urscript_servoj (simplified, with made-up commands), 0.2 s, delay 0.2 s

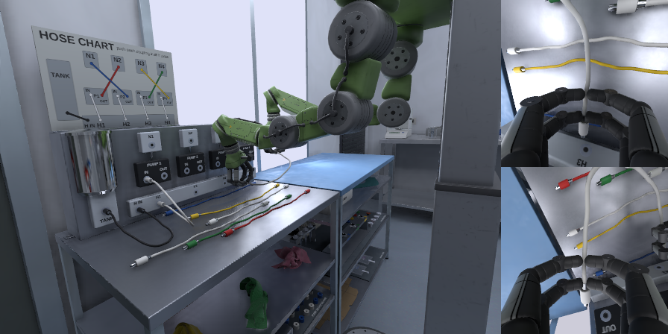R joints -9 2 75 39 115 154 53, 547 -126 1010, 1 0 -100, 34 94 0, 1, tips 19 -9 131, 18 8 131, -18 9 131, -18 -9 131. L joints -7 13 51 37 63 -125 -36, 579 59 909, -4 -31 -95, 0 95 -31, 1, tips 18 10 130, 18 -7 130, -18 -9 130, -18 9 130. Torso joints 749. Base. Camera -96 816 1163, 63 -75 -18, -77 -64 -5
right: servoj([-0.1539, 0.0263, 1.3125, 0.6823, 1.9991, 2.6925, 0.9289])
right: rq_move(253)
right: set_thumb([0.019, -0.009, 0.131])
right: set_index([0.018, 0.008, 0.131])
right: set_middle([-0.018, 0.009, 0.131])
right: set_ring([-0.018, -0.009, 0.131])
left: servoj([-0.1167, 0.2240, 0.8815, 0.6534, 1.0938, -2.1851, -0.6325])
left: rq_move(253)
left: set_thumb([0.018, 0.010, 0.130])
left: set_index([0.018, -0.007, 0.130])
left: set_middle([-0.018, -0.009, 0.130])
left: set_ring([-0.018, 0.009, 0.130])
set_torso([0.749])
set_base([0.000, 0.000, 0.0000])

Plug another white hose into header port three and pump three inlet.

right: servoj([-0.1522, 0.0513, 1.2992, 0.6659, 2.0001, 2.6952, 0.9279])
right: rq_move(254)
right: set_thumb([0.019, -0.003, 0.127])
right: set_index([0.018, -0.002, 0.125])
right: set_middle([-0.018, -0.001, 0.126])
right: set_ring([-0.018, 0.001, 0.126])
left: servoj([-0.1091, 0.3875, 0.7052, 0.5857, 1.0251, -2.0505, -0.7423])
left: rq_move(255)
left: set_thumb([0.018, 0.005, 0.127])
left: set_index([0.018, 0.001, 0.126])
left: set_middle([-0.018, 0.001, 0.125])
left: set_ring([-0.018, 0.000, 0.126])
set_base([0.000, 0.000, 0.0001])
